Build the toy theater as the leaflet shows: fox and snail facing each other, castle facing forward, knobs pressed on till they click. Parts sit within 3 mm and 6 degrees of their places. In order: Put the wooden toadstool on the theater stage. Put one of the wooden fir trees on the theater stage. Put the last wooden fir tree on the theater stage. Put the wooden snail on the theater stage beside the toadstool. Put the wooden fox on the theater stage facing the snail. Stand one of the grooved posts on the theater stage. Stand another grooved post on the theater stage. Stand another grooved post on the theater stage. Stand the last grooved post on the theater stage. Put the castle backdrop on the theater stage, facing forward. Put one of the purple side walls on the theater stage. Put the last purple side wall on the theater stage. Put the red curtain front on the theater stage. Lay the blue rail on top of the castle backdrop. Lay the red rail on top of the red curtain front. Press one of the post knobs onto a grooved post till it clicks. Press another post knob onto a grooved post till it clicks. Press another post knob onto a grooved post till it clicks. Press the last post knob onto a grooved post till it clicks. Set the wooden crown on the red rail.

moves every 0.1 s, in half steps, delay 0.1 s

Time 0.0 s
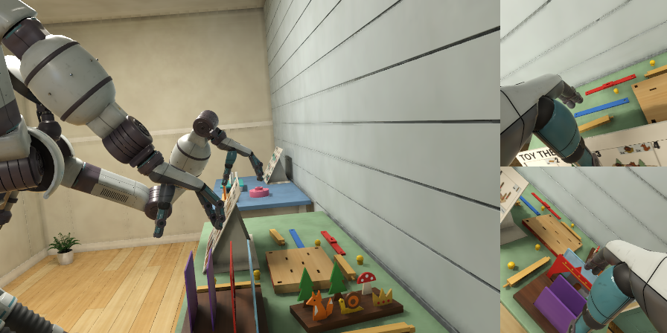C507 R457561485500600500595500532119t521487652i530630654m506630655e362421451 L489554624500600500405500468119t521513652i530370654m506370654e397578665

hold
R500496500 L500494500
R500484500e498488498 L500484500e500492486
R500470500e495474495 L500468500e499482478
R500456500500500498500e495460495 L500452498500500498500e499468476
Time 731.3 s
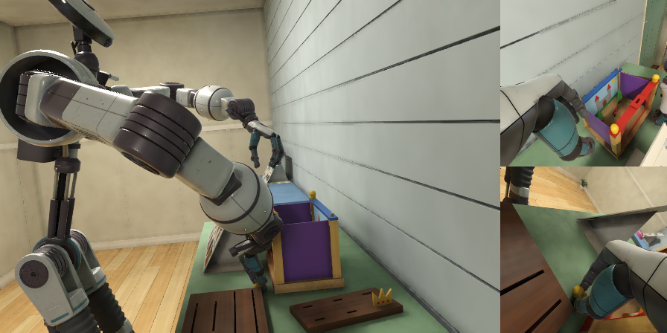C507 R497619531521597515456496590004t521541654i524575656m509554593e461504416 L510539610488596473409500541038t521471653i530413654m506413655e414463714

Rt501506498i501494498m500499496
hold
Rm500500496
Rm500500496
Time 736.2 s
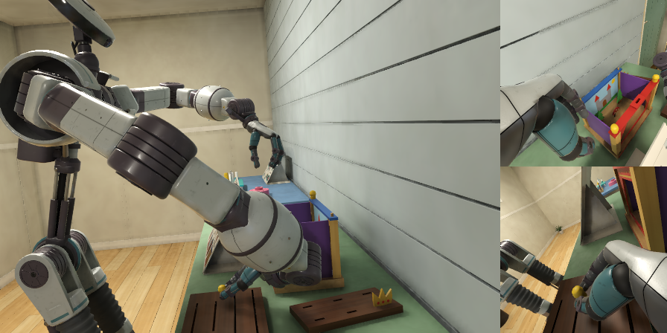C507 R475611501415552503508506600003t521541653i524574655m509555582e458512417 L511539610488596473409500541038t521471653i530413654m506413655e414463714

hold
hold
hold
R500502500
R502506500
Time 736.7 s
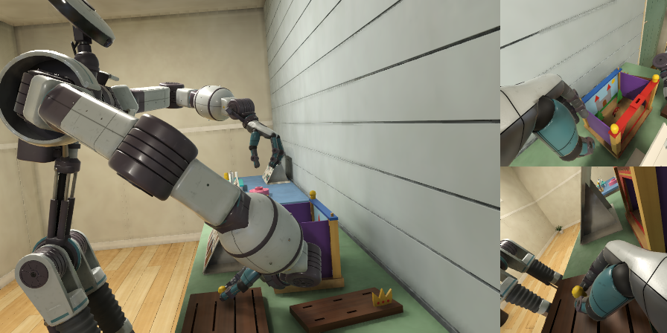C507 R475611501415552503507506600003t521541653i524574655m509555582e458513417 L510539610488596473409500541038t521471653i530413654m506413655e414463714

R502510500
R500510500
R500508500
R498508500
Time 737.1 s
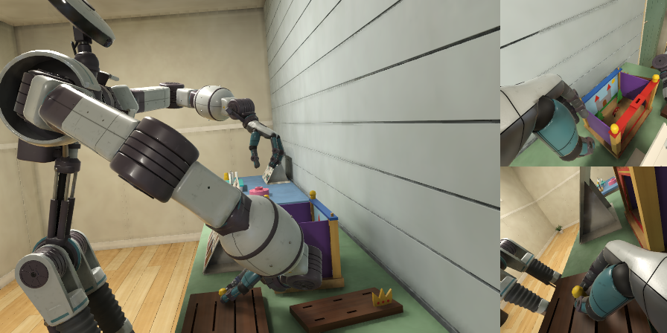C507 R475613501415552503507506600003t521541653i524574655m509555582e458514418 L511539610488596473409500541038t521471653i530413654m506413655e414463714

R498508500
R498508500
R502506500
R502506500t499504499i500496499
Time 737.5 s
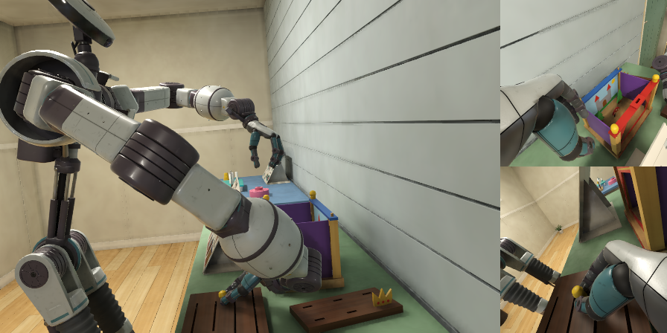C507 R475614501415552503507506600003t522541653i524574655m509555582e458515418 L510539610488596473409500541038t521471653i530413654m506413655e414463714

R500500500
Rt498504499i500497499m500500501
hold
hold
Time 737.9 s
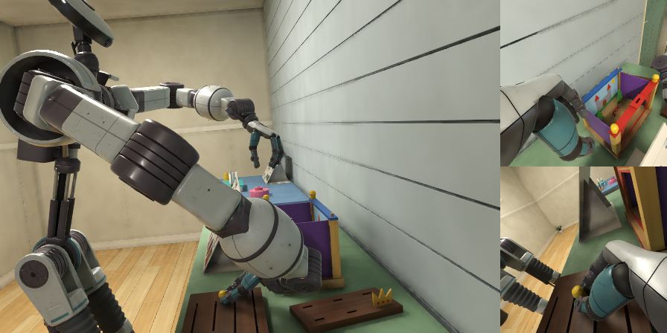C507 R475614501415552503507506600003t522541653i524575655m509555582e458515418 L510539610488596473409500541038t521471653i530413654m506413655e414463714

hold
R500500500
Rt499502500i500498500
Rt501500500i500499500
Rt500499500i500501500
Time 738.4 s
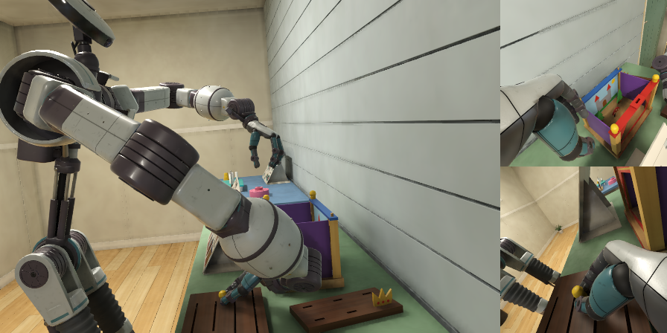C507 R475614501415552503507506600004t522541653i524575655m509555582e458515418 L510539610488596473409500541038t521471653i530413654m506413655e414463714

hold
Rt500499500i500502500
Rt500498500
Rt500494500i499506500
